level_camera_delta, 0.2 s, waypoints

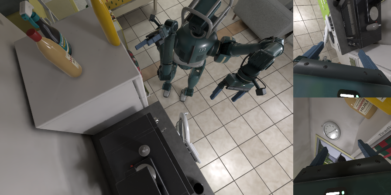R -56 551 440, -68 -22 -70, -60 71 36, 96. L 314 648 200, -30 87 -39, -95 -32 1, 110. Camera 1215, -7 95 31, 100 7 0

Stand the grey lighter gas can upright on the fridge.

R517523450489488473500 L500500500
